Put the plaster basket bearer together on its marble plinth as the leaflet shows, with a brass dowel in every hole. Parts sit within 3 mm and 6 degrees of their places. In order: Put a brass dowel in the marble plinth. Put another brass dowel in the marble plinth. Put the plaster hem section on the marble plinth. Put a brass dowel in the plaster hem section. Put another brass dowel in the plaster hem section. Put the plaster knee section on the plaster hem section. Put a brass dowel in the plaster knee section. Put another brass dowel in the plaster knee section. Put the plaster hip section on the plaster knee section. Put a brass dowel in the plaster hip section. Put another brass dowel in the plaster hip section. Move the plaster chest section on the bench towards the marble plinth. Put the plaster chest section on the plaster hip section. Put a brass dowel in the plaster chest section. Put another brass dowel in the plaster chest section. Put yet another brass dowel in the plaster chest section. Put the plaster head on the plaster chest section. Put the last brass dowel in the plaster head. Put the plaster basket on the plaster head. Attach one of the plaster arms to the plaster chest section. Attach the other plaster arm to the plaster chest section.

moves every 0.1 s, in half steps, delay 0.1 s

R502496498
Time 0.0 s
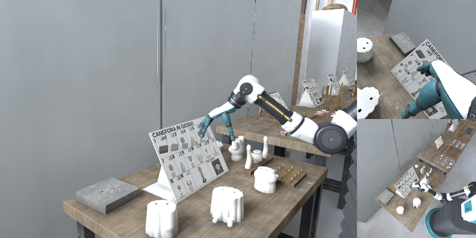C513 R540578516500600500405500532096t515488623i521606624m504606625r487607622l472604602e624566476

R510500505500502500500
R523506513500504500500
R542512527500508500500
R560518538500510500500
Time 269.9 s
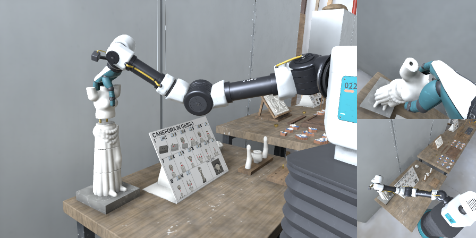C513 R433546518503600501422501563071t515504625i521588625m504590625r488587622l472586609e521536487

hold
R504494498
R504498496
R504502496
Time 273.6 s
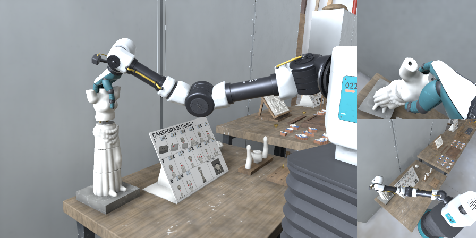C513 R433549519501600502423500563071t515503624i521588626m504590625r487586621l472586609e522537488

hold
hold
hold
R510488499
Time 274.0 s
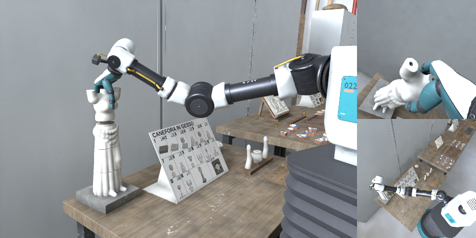C513 R433549519501600501423500563071t515503624i521588626m504590625r487587622l472586609e522538489

R510486497500498500500
R510488497500498498500
hold
R506496496t501531497i499484499r501495499
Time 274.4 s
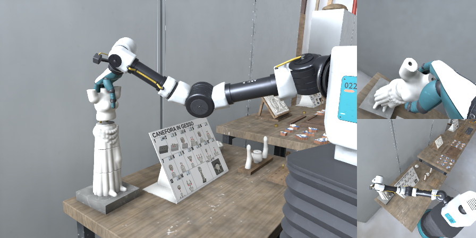C513 R434548518501600501422500563071t514503624i521588626m504590625r487587622l472586609e522538489

R504500498
R504504498
R504508498
R504512498
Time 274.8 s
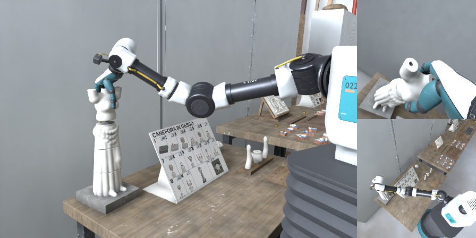C513 R434548518501600502422500563071t515503624i521588626m504590625r488587621l472586609e522538489

R502516498
R502520498
R502494500500500500500t501531497i499485500m500492500r501494500
R500490502500500498500
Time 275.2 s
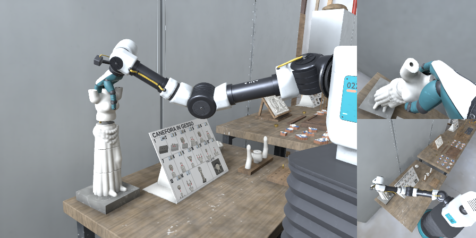C513 R434549518500600502422499563070t515503624i521587625m504589625r488586621l472586609e523539490

hold
hold
hold
hold
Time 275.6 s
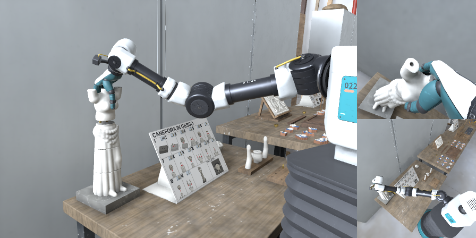C513 R433549518501600502422500563071t515503624i521587626m504590626r488586621l472586609e522538489

R506492498
hold
R506488498
R506482498498500500500
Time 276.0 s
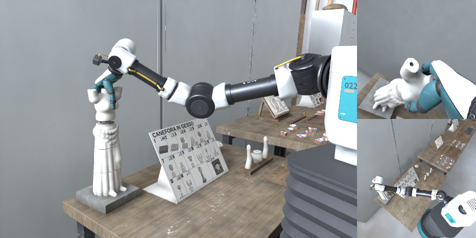C513 R433549518501600502422500563071t515503624i521587626m504590626r488586621l472586609e523538489

R504476498
R506474498500500500500
R506478496
hold
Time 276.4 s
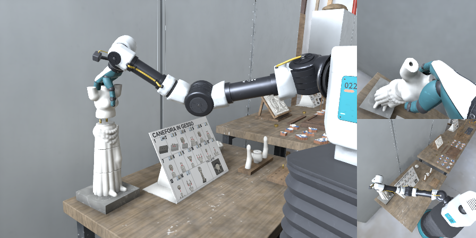C513 R434546518501600501422500563071t515503624i521588626m504590626r488586621l472586609e522537489

hold
hold
R504494498
R504498496
R504502494
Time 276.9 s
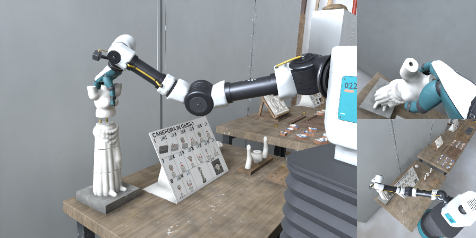C513 R433546518502600501422500563071t515503624i521588626m504590626r488586621l472586609e521536488

R506504494
R506504496
R506504498
R504502498
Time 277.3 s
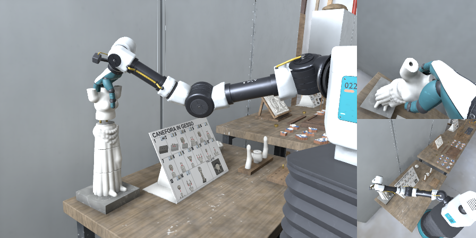C513 R434548517502600501422501563071t515503624i521588626m504590626r488586621l472586609e522538489

R504502500500500498500
R502504500498500496500
R502506498498500496500
R504492500500500500500
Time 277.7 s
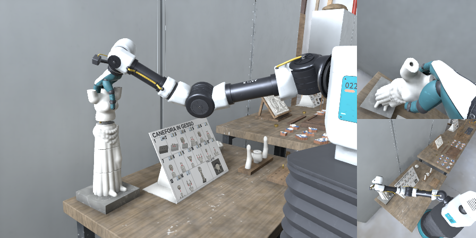C513 R433549517502600501422501563071t515503624i521588626m504590626r488586621l472586609e522538488

R504492500500500500500
hold
hold
hold
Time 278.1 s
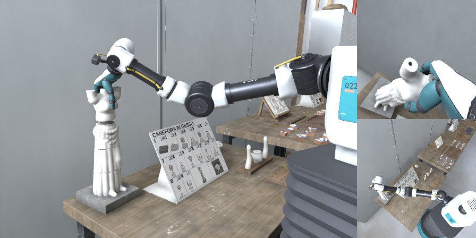C513 R433549518503600501422502563071t515503624i521588626m504590626r488586621l472586609e522537488

hold
hold
hold
R504492500498500498500
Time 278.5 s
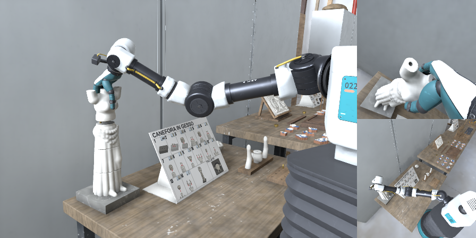C513 R433549518503600501422502563071t515503624i521588626m504590626r488586621l472586609e522537488

R504490502498500496500
R504490502
hold
R506494500
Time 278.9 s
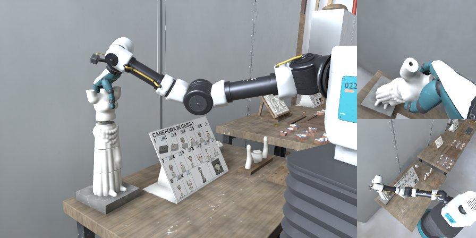C513 R433549518505600500422504563071t515503624i521588626m504590626r488586621l472586609e521535487

R506498500
R506502498
R504506498
R504512500
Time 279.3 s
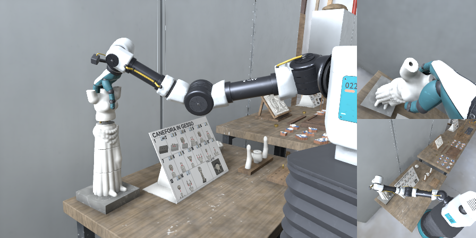C513 R433549518504600500422503563071t515503624i521588626m504590626r488586621l472586609e521536487

R504516500498500498500
R504518500
R502494502500500500500
R502490502500500498500t500531497i499485499m501493500r499495500
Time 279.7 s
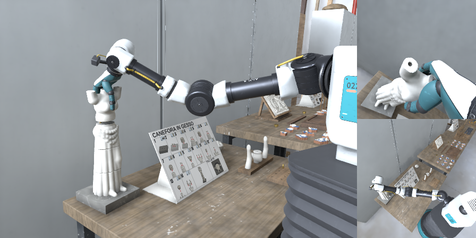C513 R433550518504600500422503562070t516503624i521587626m504589625r488585621l472586609e521536488

hold
R506492498
hold
hold
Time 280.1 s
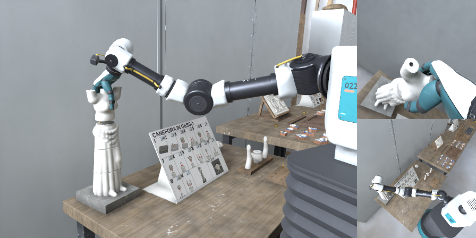C513 R433550518505600500422504562070t516503624i521587626m504589626r487585621l472586609e521535487

R508484500
R506476500
R506470498
R506470496498500500500
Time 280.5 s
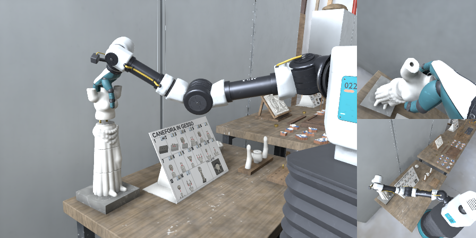C513 R433548519505600500422504563070t516504624i521588626m504590626r487585621l472586609e521535487

R506476496
hold
hold
hold
R504496498
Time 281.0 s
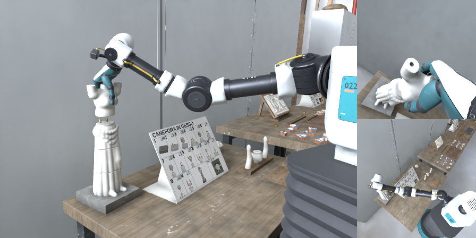C513 R433545518505600499422504562070t516504624i521588626m504590626r487585621l472586609e520533486

R504500498502498500500t499531497m501492499r501495500
R504502498
R504502500500496502500
R504504500
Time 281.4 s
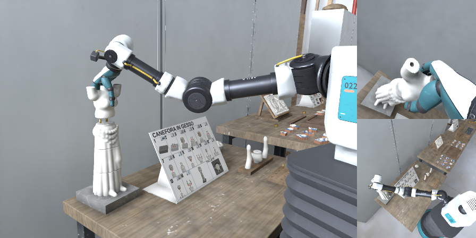C513 R433547518505600500421504562070t515504624i521588626m504590626r487586621l472586609e520533486

R506504500
R506504498
R504502496502500498500
R502502496502500496500
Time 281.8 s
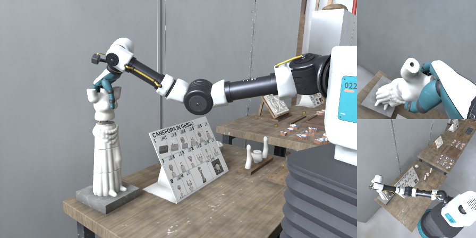C513 R433549518504600499421504561070t515504624i521588626m504590626r487586622l472586609e521535488

R502504494502500496500
R504508496
R504494498500500500500
R502492498
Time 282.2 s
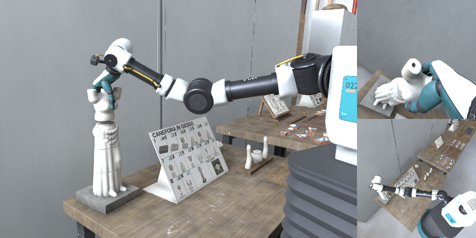C513 R433550518506600501421504561070t515504624i521588626m504590626r487586622l472586609e520534486

hold
hold
hold
hold
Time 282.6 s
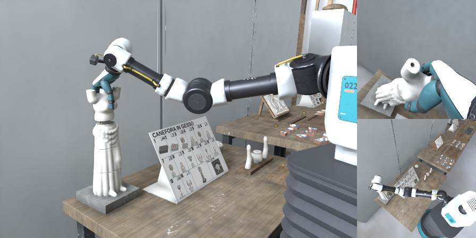C513 R432550518506600500421505561070t515504624i521588626m504590626r487586622l472586609e520534486

R506486498
R506478498
R506474498
R506474498
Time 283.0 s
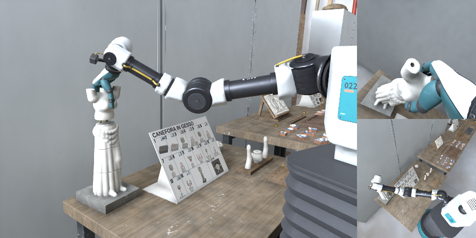C513 R432548518506600500421505561070t515504624i521588626m504590626r487586622l472586609e520534486

hold
hold
R506492498
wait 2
R506494498
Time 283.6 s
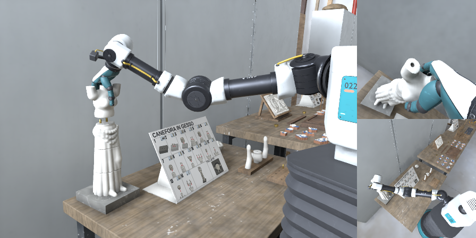C513 R432546518506600500421505561070t515504624i521588626m504590626r487586622l472586609e519532485

R510498499
R512500499502502498500
R514502501
R512502499500502500500
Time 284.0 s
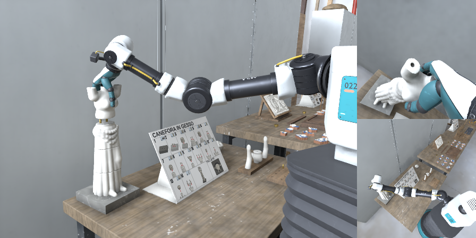C513 R433547518507600501421505561070t515504624i521588626m504590626r487586622l472586609e520533486

R508504498
R506502498
R506504500
R504504500498500496500
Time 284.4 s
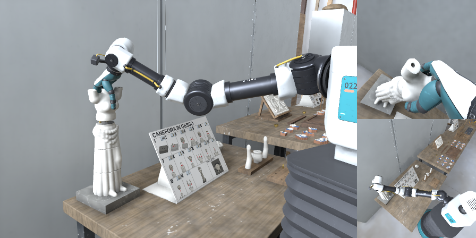C513 R434549518507600501422505562070t515504624i521588626m504590626r487586622l472586609e521536487

R502506500496500494500
R504492498502500502500
hold
hold
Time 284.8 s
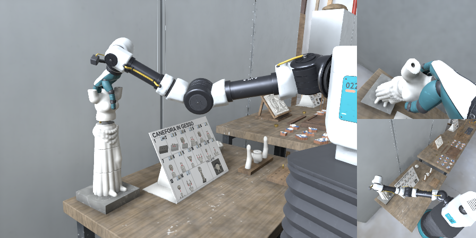C513 R434549518506600501422504562070t515504624i521588626m504590626r487586622l472586609e520535486

hold
hold
hold
R506488498
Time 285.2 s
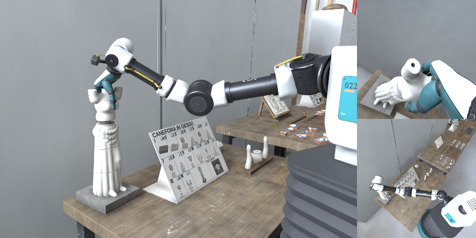C513 R434549518506600501422504562070t515504624i521588626m504590626r487586622l472586609e521536487

R506480500
R506476500500500500500
R506476498
R506482496
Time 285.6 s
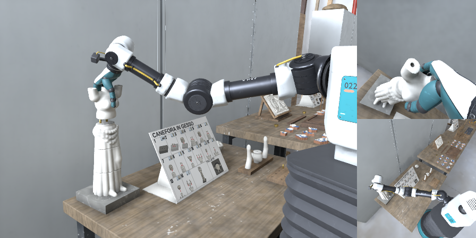C513 R434548518506600501422504562070t515504624i521588626m504590626r487586622l472586609e521535487

hold
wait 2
R504494500
R502498500
R500500500
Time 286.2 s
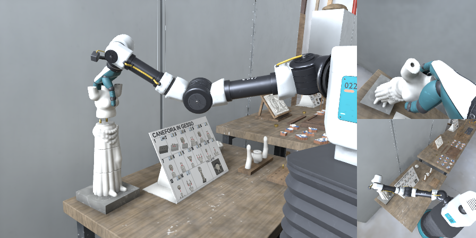C513 R434547518506600501422505562070t515504624i521588626m504590626r487586622l472586609e520534486

R502502500t501530497m500492499r502494500
R504504500
R504504500
R504504500
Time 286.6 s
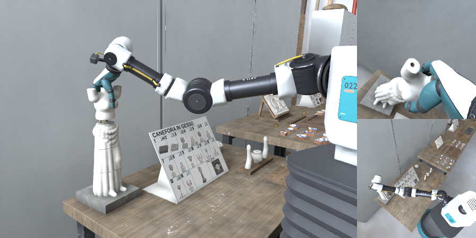C513 R433548518506600501422505562070t515504624i521588626m504590626r488586622l472586609e520534486

R504502500498500498500
R504506500496500496500
R502508498496500496500
R502494498500500500500
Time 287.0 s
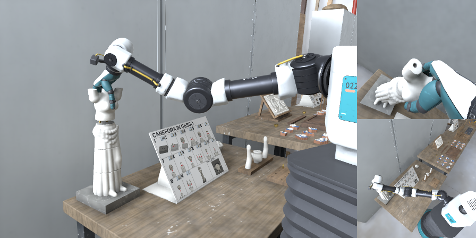C513 R433550519507600500422506562070t515503624i521587626m504590626r488586622l472586609e520533486

R504480500502500500500
hold
hold
hold
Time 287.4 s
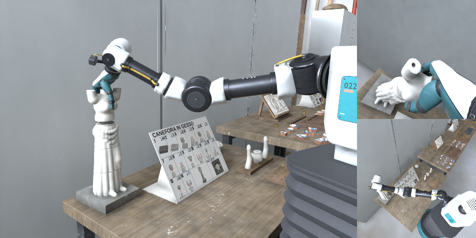C513 R432550519508600499422507562070t516504624i521588626m504590626r488586622l472586609e520532485

hold
R504486498500500500500
R504478498
R506474498500500500500
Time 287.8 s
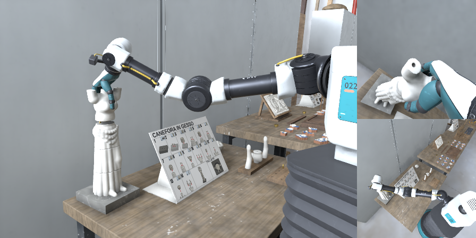C513 R433550519509600499422507562070t516504624i521588626m504590626r488586622l472586609e519532485

R506476498
R506482498
hold
hold
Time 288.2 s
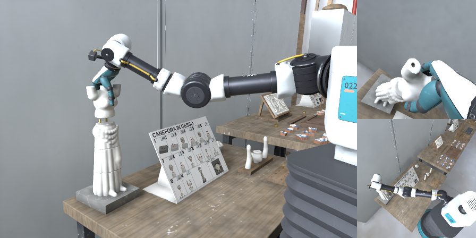C513 R432547519509600499422508562070t516504624i521588626m504590626r488586622l472586609e519529484

hold
R506496498500496498500
R506498498500492496500
R506500498498490496500
R506500498498492496500
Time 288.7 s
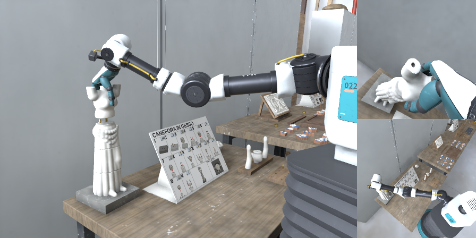C513 R432547519510599499420509559070t516504624i521588626m504590626r488586622l472586609e518528484

hold
hold
hold
hold
hold
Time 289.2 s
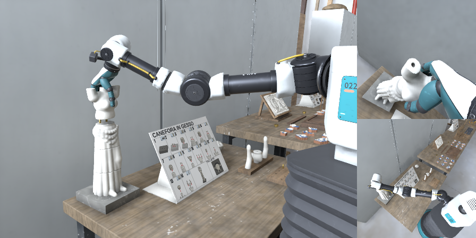C513 R432548519512599499418511556070t516504624i521588626m504590626r488586622l472586609e518527484

R508494498
hold
Rr500495499
hold
hold
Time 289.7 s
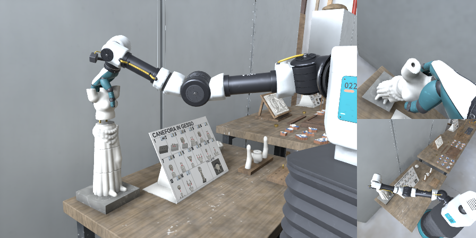C513 R433548519512599499418511556070t516504624i521588626m504590626r488586622l472586609e518528484

hold
R506492496502498502500
R506496496502496502500
R506500498
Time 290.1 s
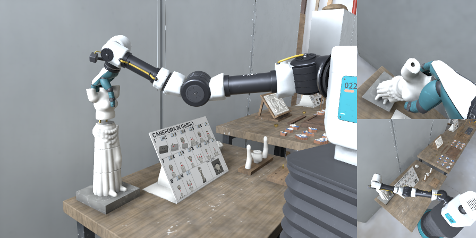C513 R433548519512599499418511556070t516504624i521588626m504590626r487586621l472586609e519528484

R506502498
R506502498
R506504498
R506504498
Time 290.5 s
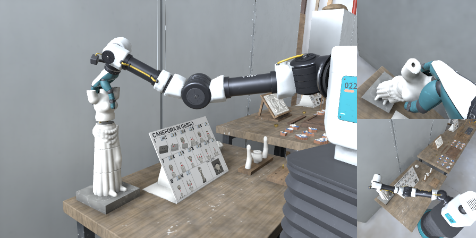C513 R433550519512599499417510555070t516504624i521588626m504590626r487586621l472586609e519530485

R506504498
R506504498
R506504498
R508504498
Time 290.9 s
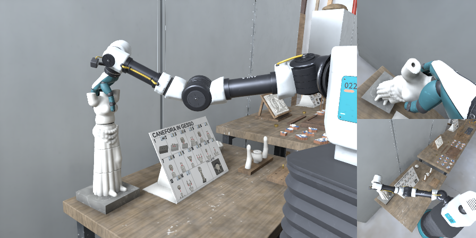C513 R432553519512599499417510555070t516504624i521588626m504590626r487586621l472586609e520532486

R508506498
R504492498500500500500
R504492498
Rt499530497i499484499m501491499
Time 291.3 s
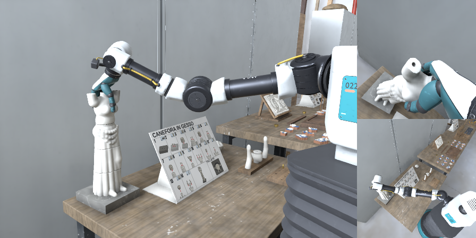C513 R433553519511599499417510555070t516504624i521588626m504590626r487586621l472586609e520532486

hold
hold
hold
Rt499529497m501492499
R508496498500500500500t499514500i499493500m500496500r500497500
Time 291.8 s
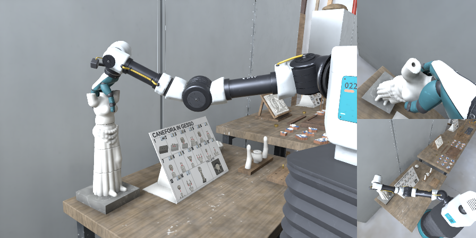C513 R432553519511599499417510555070t515504624i521588626m504590625r487586621l472586609e520532486

R508494498t500499500i500501500m500501500r500501500
Rt500498500i500502500m500502500r500502500l500501500
R506492498t500496500i500504500m500504500r500504500l501502500
R506492498t500488500i500511500m500511500r500515500l500511497
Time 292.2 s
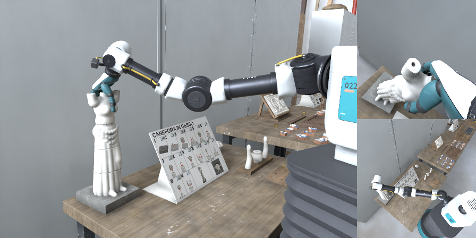C513 R433553519511599499417510555074t516502624i521590625m504592626r487588621l472586609e520532486

R506488498t500485499i500514499m500515500r500519500l500513495
R504470498i500509499m500511499r500514500l499514494
R504442498t500496499i500505499l500507496
R504412498l499506497
